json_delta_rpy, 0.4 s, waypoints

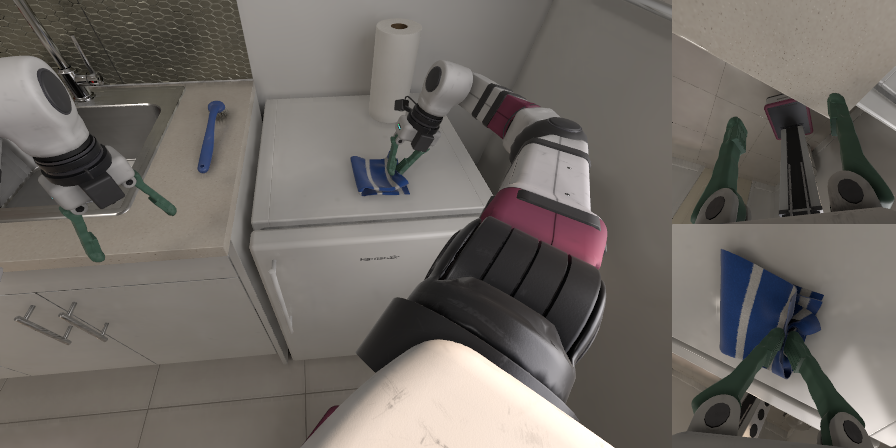R 344 -568 876, 21 23 -95, -65 -69 -31, 3. L 522 -78 980, 0 0 -100, 0 -100 0, 100. Camera 99 -59 1340, 41 -49 -77, -77 -64 0

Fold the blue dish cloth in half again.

{"right": {"position": {"x": -0.6, "y": -1.1, "z": -0.1}, "rotation": {"roll": -6.3, "pitch": 6.1, "yaw": -0.4}, "grip": 0.01}, "left": {"position": {"x": -0.1, "y": 0.0, "z": 0.0}}}
